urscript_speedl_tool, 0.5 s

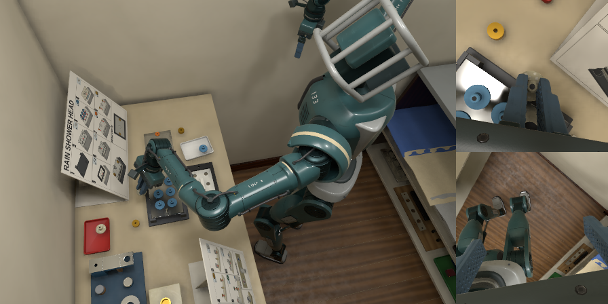R 332 848 987, 0 100 0, 46 0 89, 110. L -236 1099 505, -37 89 -26, -60 -1 80, 12. Base. Camera 1195, 5 85 52, 100 -6 0

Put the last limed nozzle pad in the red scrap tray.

speedl(in_tool([0.000, 0.000, 0.000, 0.00, 0.00, 0.00]), a=5) # right
rq_move(0) # right
speedl(in_tool([0.195, -0.063, 0.110, -0.22, 0.01, 0.43]), a=5) # left
rq_move(237) # left
set_base([0.000, 0.000, 0.000])
